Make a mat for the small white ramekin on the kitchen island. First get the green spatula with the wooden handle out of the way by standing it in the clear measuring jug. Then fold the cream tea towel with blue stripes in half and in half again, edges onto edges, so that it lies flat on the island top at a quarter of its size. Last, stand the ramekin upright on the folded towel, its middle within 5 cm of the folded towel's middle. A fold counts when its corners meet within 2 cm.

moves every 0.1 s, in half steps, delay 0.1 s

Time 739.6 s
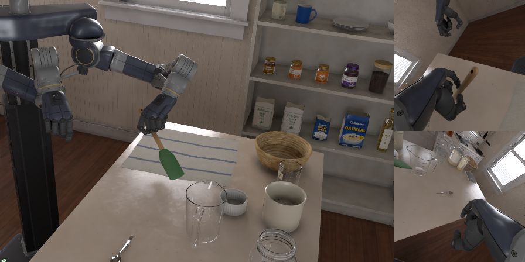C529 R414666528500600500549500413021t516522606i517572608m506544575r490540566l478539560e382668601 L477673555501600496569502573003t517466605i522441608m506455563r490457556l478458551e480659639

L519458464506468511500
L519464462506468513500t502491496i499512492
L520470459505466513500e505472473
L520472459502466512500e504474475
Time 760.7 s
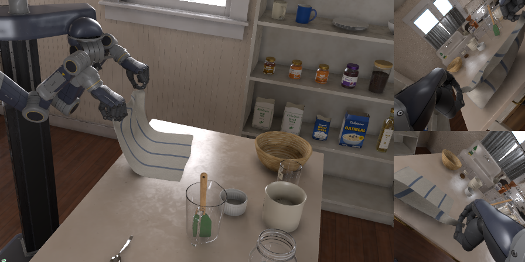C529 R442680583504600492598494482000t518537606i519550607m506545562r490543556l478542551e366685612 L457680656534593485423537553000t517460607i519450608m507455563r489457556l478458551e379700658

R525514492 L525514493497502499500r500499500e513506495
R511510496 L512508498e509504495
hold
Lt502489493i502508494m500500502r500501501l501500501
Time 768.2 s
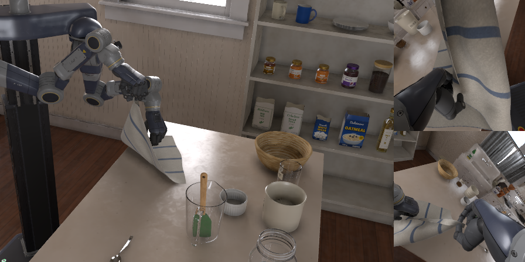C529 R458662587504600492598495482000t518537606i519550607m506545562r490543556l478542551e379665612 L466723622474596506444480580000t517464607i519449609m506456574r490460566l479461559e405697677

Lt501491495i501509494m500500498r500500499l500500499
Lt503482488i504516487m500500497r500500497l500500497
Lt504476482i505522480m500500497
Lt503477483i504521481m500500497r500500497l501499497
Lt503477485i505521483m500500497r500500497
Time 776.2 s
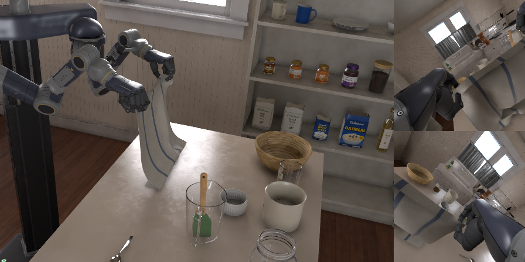C529 R466656558532594484591465476000t518537606i519550607m506545562r490543556l478542551e380671602 L485656627543585468425553540000t514461605i520450607m507455563r490457556l478458551e407689687

R546424486496500482500 L547424488497486486500e595444529
R546424486494500483500 L549424488495486487500e587438521
R552430484494500483500 L554432484495486487500e585442507
R562442483496500482500 L561442481498488488500e592462483
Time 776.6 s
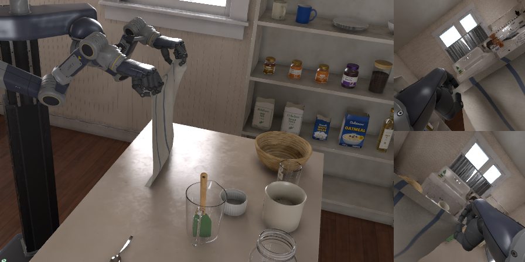C529 R478639555543588481586453478000t517537606i519550607m506545562r490543556l478542551e386661598 L498639624554579471427561532000t514461605i520450607m507455563r490457556l478458551e428674695

R569458478497500484500 L567458481499490492500e591486458
R571476478495500487500 L573476479499490496500e581500447
R558488484497500491500 L559488482499492498500e558504455
R537494491500500494500 L537492490e534504469
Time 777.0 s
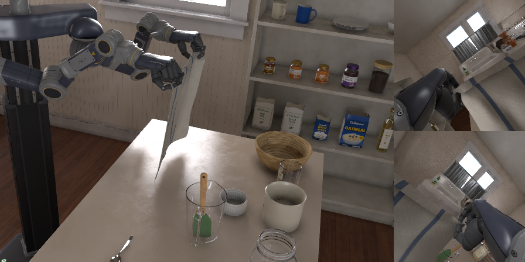C529 R495631550551583479581445479000t517537606i519550607m506545562r490543556l478542551e390650591 L514631619559577475428564526000t514461605i520450607m507455563r490457556l478458551e448668689

R514494497 L515494499e514504485
R498496501499500496500 L499496503
L494496502499498498500
R497500503
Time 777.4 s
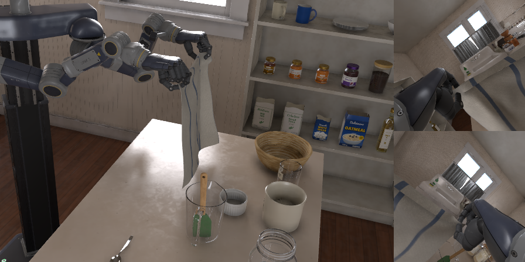C529 R498630549554582478579442479000t517537606i519550607m506545562r490543556l478542551e391647588 L518630619560576476428564525000t514461605i520450607m507455563r490457556l478458551e452669685

hold
hold
hold
hold
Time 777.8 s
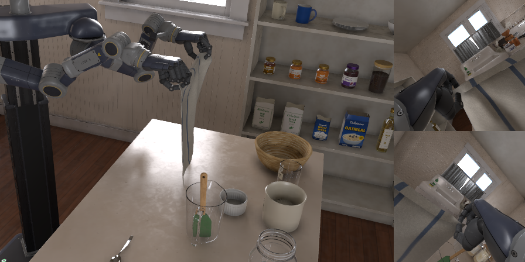C529 R499630549554582478579442479000t517537606i519550607m506545562r490543556l478542551e391647588 L518630618560576476428565525000t514461605i520450607m507455563r490457556l478458551e452669685

hold
hold
hold
hold
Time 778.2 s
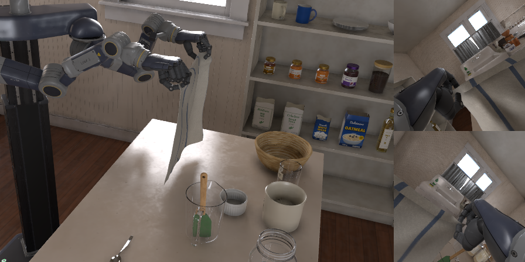C529 R499630549554581478579442479000t517537606i519550607m506545562r490543556l478542551e391647588 L518630618560576476428565525000t514461605i520450607m507455563r490457556l478458551e452669685

L496498501
hold
hold
hold
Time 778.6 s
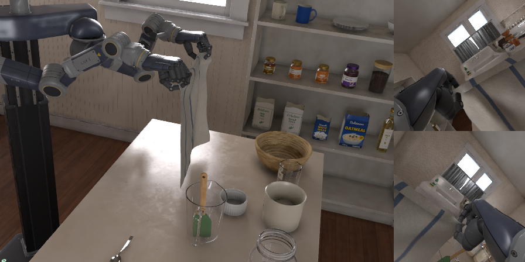C529 R499630549554582478579442479000t517537606i519550607m506545562r490543556l478542551e391647588 L518630618560576476428565525000t514461605i520450607m507455563r490457556l478458551e452669685

hold
hold
hold
hold
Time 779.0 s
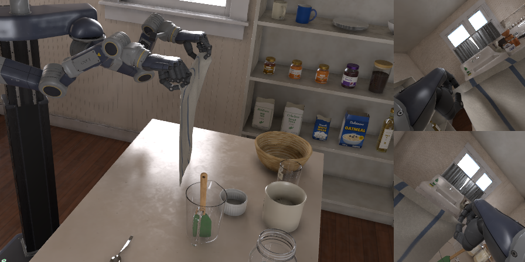C529 R499630549554582478579442479000t517537606i519550607m506545562r490543556l478542551e391647588 L518630618560576476428565525000t514461605i520450607m507455563r490457556l478458551e452669685

hold
hold
hold
hold
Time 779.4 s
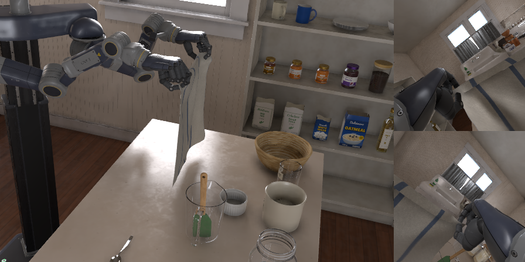C529 R499630549554582478579442479000t517537606i519550607m506545562r490543556l478542551e391647588 L518630618560576476428565525000t514461605i520450607m507455563r490457556l478458551e452669685

hold
hold
hold
hold
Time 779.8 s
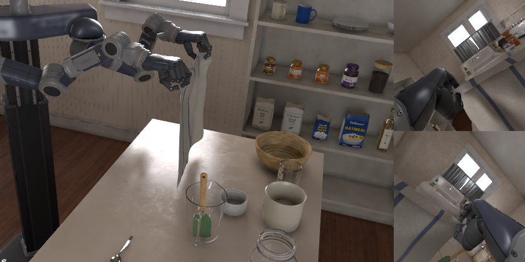C529 R499630549554582478579442479000t517537606i519550607m506545562r490543556l478542551e391647588 L518630618560576476428565525000t514461605i520450607m507455563r490457556l478458551e452669685

hold
hold
hold
hold
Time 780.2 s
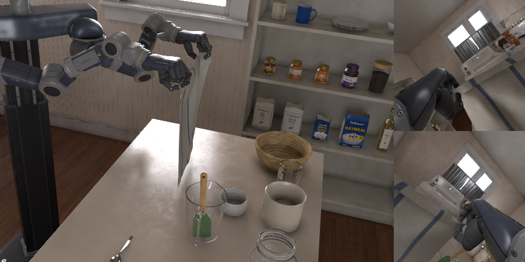C529 R499630549554582478579442479000t517537606i519550607m506545562r490543556l478542551e391647588 L518630618560576476428565525000t514461605i520450607m507455563r490457556l478458551e452669685

hold
hold
hold
hold
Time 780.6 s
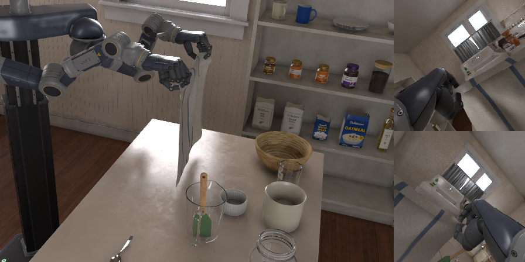C529 R499630549554582478579442479000t517537606i519550607m506545562r490543556l478542551e391647588 L518630618560576476428565525000t514461605i520450607m507455563r490457556l478458551e452669685

hold
hold
hold
hold
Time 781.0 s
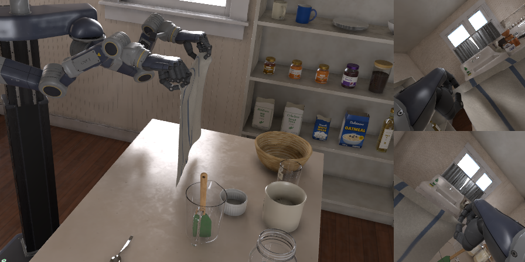C529 R499630549554582478579442479000t517537606i519550607m506545562r490543556l478542551e391647588 L518630618560576476428565525000t514461605i520450607m507455563r490457556l478458551e452669685

hold
hold
hold
R486504503501500502500 L487506505501500502500
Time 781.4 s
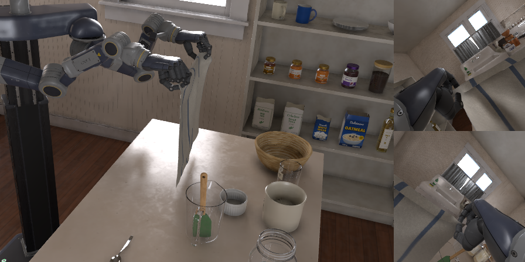C529 R499630549554582478579442479000t517537606i519550607m506545562r490543556l478542551e391647588 L518630618560576476428565525000t514461605i520450607m507455563r490457556l478458551e452669685

R475512507502500506500 L475516508501502504500
R458524512503500508500 L458530512502502506500
R442534516502500512500 L442542516502504506500
R435542520503500514500 L434548518503504508500
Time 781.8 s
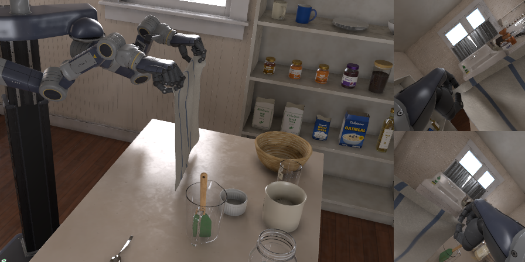C529 R492635551550584480582447478000t517537606i519550607m506545562r490543556l478542551e390651591 L511636620557579476426562526000t514461605i520450607m507455563r490457556l478458551e448672686

R433544519505500515500 L431552520503504509500e438552498
R434548518506500517500 L433554519503506509500e428556493
R436552518504500518500 L436556518503508509500e410546502
R438558517504500518500 L441560518501512510500e393538503
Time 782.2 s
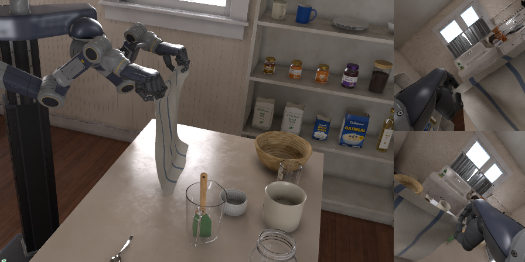C529 R478646555540590482587457477000t517537606i519550607m506545562r490543556l478542551e386661596 L496648624551582476424557531000t514461605i520450607m507455563r490457556l478458551e434683686

R438560517504500518500 L441562518502514512500e392542487
R441562518506500517500i505479483 L441564518502516512500e400554454
R444562515506500517500 L443564518501516510500
R446564514505500520500e474534517 L444564515501516510500
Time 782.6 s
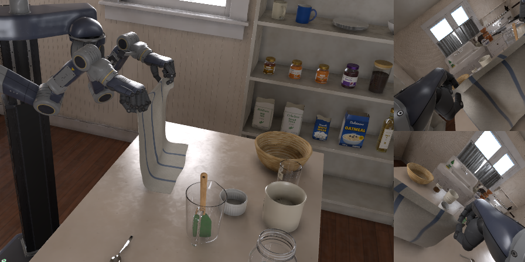C529 R464660559528595486592469476000t517537606i519550607m506545562r490543556l478542551e380671601 L483663628542586471423550540000t514461605i520450607m507455563r490457556l478458551e410694681

R444564515505500520500e474532517 L444564515502516512500
R444564515504500518500e471536514 L445564519502516512500
R446562514506500517500 L445562519502516512500
R452554514505500515500 L450554515501514510500
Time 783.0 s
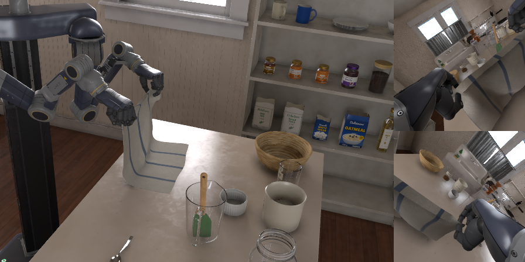C529 R452675562515598489595483475000t517538606i519550607m506545562r490543556l478542551e374679604 L471677630531589467425544549000t514461605i520450607m507455563r490457556l478458551e397706656

R460546512503500514500 L458548512501512508500e522514404
R465538510502500512500 L464542512501510508500e527506425
R475524507 L474528511503506508500e507500466
R485514505501500504500 L484518508502504506500e474496505
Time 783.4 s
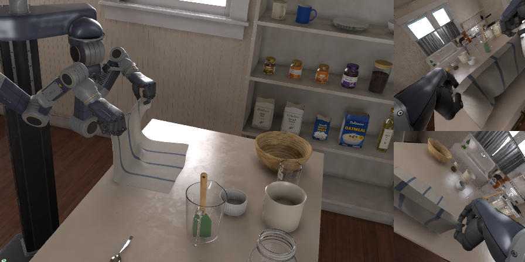C529 R443684564505599491597493475000t517538606i519550607m506545562r490543556l478542551e368686605 L463687632524590465428541555000t514461605i520450607m507455563r490457556l478458551e402710633

R487510505501500504500 L485516505e453496518
R490506501 L488510502501502502500e466496512
R494502500
R497500499
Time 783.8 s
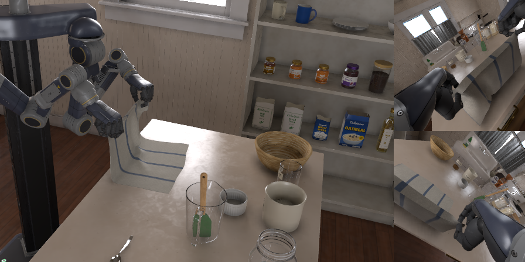C529 R441686565504600492597494475000t517538606i519550607m506545562r490543556l478542551e366687605 L460689633522591465428539557000t514461605i520450607m507455563r490457556l478458551e395709634

hold
hold
hold
L494498502
hold
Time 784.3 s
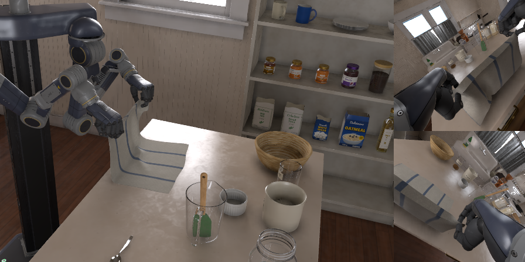C529 R441687564503600492597495475000t517538606i519550607m506545562r490543556l478542551e366687605 L461689633521591465428539557000t514461605i520450607m507455563r490457556l478458551e395709634

hold
L496500501
hold
hold
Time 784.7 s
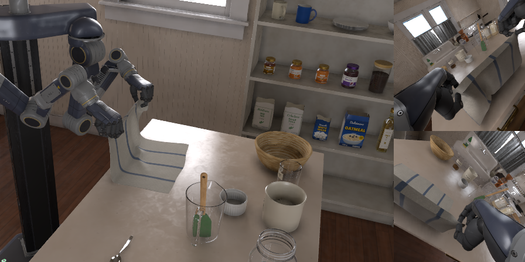C529 R441687564504600492597494475000t517538606i519550607m506545562r490543556l478542551e366687605 L460689633521591465428539557000t514461605i520450607m507455563r490457556l478458551e395709634

R503506497501500502500 L497504499501498504500
R511514494 L501510496506496506500e476496517
R521526488501498504500 L506520492513490513500e460490531
R532538483502496506500 L507528489517486518500e456486538
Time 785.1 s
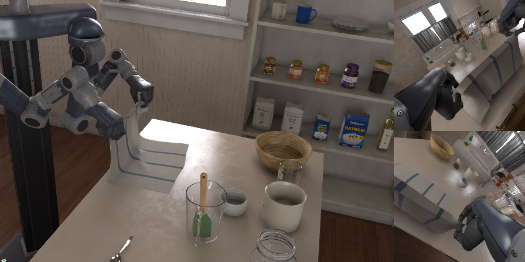C529 R443688564502600492597496475000t517538606i519550607m506545562r490543556l478542551e367687605 L461691633520593468426536557000t514461605i520450607m507455563r490457556l478458551e392709636

R540544480503496508500 L511532488519484519500e470486542
R542548481503498508500 L516536486521484518500e498494530
R545546484500498506500 L531538487521486518500e533508510
R549544488500496506500 L545538491519486517500e559516486
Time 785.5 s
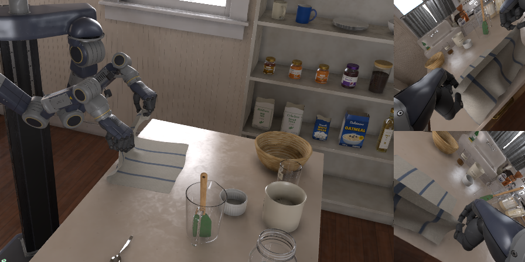C529 R451698560496600494597502477000t517538606i519550607m506545562r490543556l478542551e370685601 L463699630508598483416516551000t514461605i520450607m507455563r490457556l478458551e386707644

R549542489501496504500 L550540491518486515500e565518461
R547540490501498504500 L547542490518488515500e562516441
R540536493501498504500t504523484 L539536491515490514500e553510439
R534530495501498502500 L532530493512490511500e539504448
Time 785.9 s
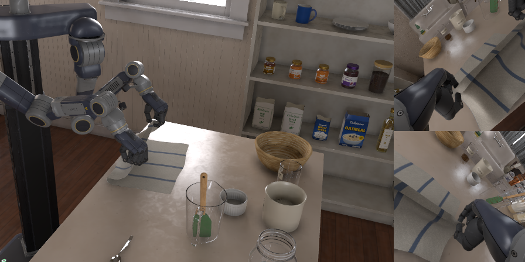C529 R463708557491599495598507480000t517538606i519550608m506545562r490543556l478542551e376680596 L474708629496600496410498544000t514461605i520450607m507455563r490457556l478458551e400710636

R530528494501498502500 L528528497511490509500e532500457
R526526495501498502500 L528526497511492509500e527498463
R526526495501498502500 L526526495511494509500e525496468
R524524496501498502500 L524524496509494508500
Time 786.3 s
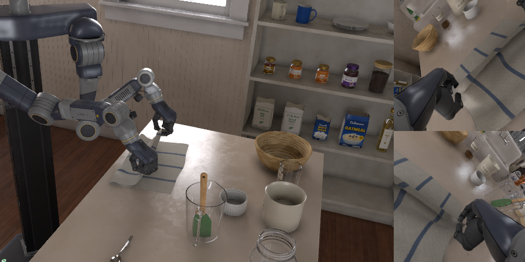C529 R470715556489599495598510481000t517538606i519550608m506545562r490543556l478542551e380675591 L481715627487599505408486537000t514461605i520450607m507455563r490457556l478458551e408710626

R516516497 L518516496506494506500
R508508499500500500500 L510510499505496502500
R502502499
hold
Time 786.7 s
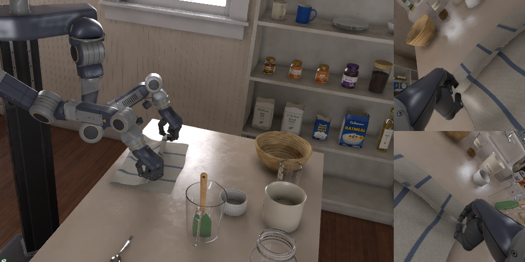C529 R475720555487599496598512482000t517538606i519550608m506545562r490543556l478542551e383671586 L486719627482598509408480532000t514461605i520450607m507455563r490457556l478458551e412709622

hold
hold
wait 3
R498498501
R504500501 L500500500
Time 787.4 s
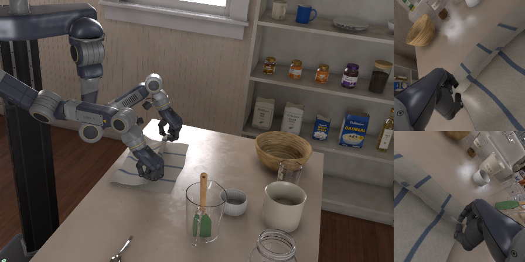C529 R475720555487599496598512482000t517538606i519550608m506545562r490543556l478542551e383671586 L486720627482598510407480532000t514461605i520450607m507455563r490457556l478458551e412709622

R512500498499500498500 L504500501
R520502495498500494500 L508500499
R523502494497500492500 L510500499
R520502497500500494500 L508500499
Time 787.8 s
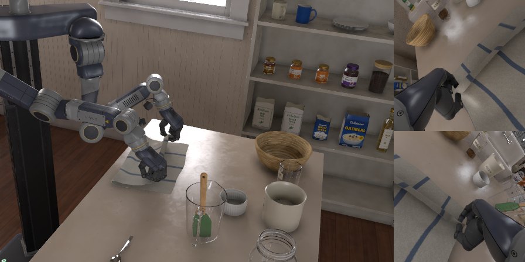C529 R478720554489599495598510482000t517538606i519550608m506545562r490543556l478542551e384669584 L487720627482598510408480532000t514461605i520450607m507455563r490457556l478458551e413709621

R514500497 L504500499
R506498498499500498500 L502500499
hold
R496498501499500498500
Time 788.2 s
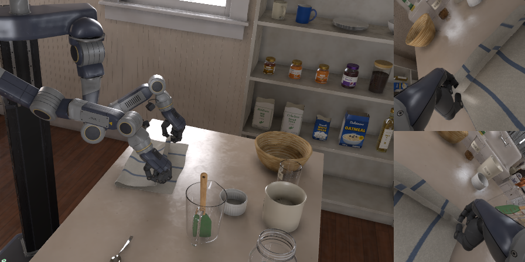C529 R482721554491599495598508482000t517538606i519550608m506545562r490543556l478542551e386665581 L489720626482598510407480532000t514461605i520450607m507455563r490457556l478458551e414709619

hold
hold
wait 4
Rt503519487i504484486m500499501r500500501l500500501 Lt506483490i504516487m500501501r500500501
Rt501504497i500501496m500501504r500498504l501498503 Lt504499499i500498496m500502504r500502504l500500502
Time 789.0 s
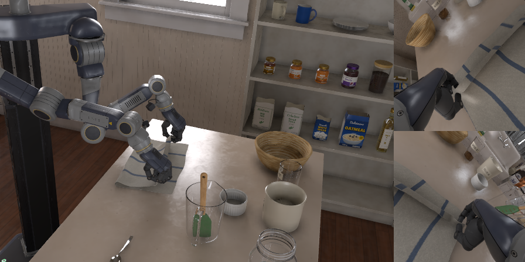C529 R482721554492600495598507482000t517538606i519550608m506545563r490543556l478542551e385666581 L489720626482598510407480532000t514461605i520450607m507455563r490457556l478458551e414709619

Rt499487501i497520500m500499509r500497508l501497505 Lt502515503i497480500m500500506r500502507l501503505
Rt498481502i497521501m500499509r500498505l500499504 Lt502521503i497476501m500501509r500502508l501502504
Rt498481502i497523501l500499503 Lt501520502i497477501l500501502
Rt499489501i499511500m500499503r500500502 Li499489500m500500505r500501503l500500502
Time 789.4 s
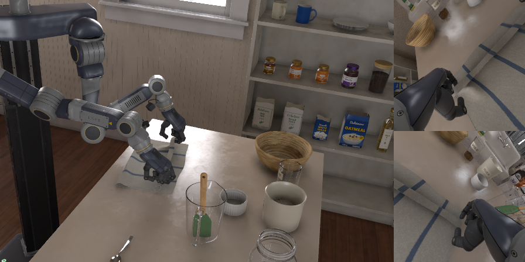C529 R482721554492600495598507482018t516524607i517570608m506544572r490540562l478539556e385666581 L489720626482598510407480532019t516477607i517429608m507457571r490460564l479460556e414709619

Rt500496500l501500502 Li500497500
Rt500499499m500500501r500500502l501500502 Lt500500499r500500501
Ri500499500r500500502 Ll500500502
Rt501500499l500500502 L496496501
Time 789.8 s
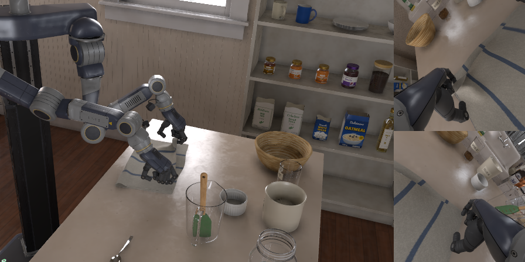C529 R482721554492600495598507482028t515517607i516577607m506543574r490540565l479539558e385666581 L489720626482598510407480532029t517483607i516423608m507456575r490460566l479461557e414709619

R496496501
hold
L498498501
hold
hold
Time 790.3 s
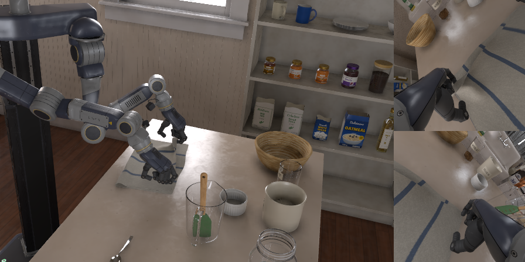C529 R482721554492600495598507482028t516517606i516577607m506544574r490540566l479539560e385666581 L489720626482598510407480532028t516483606i516423608m507456575r490460566l478461559e415709619

R498496501
L496496501
R496496499
hold
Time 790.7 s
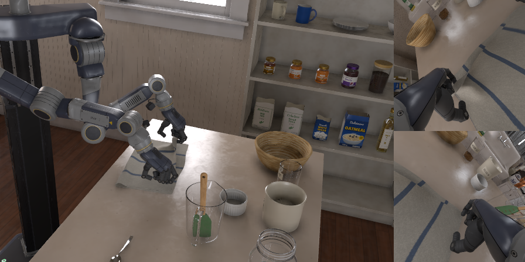C529 R482720554492600495598507482028t516517606i516577607m506544574r490540566l479539560e386665581 L489720626482598510407480532028t516483606i516423608m507456575r490460566l478461559e415709619

hold
hold
R496496501t500501500 L504498499t500499500i500501500
R496494501t500503499i500497499m500500499r500500499l500500499 L511500496499500496500t500497500i500504499m500500499r500500499
R494490502t500501500i500499500m500500501r500500501l501500500 L524502496499500492500t500499500i500501500m499500500r499500500
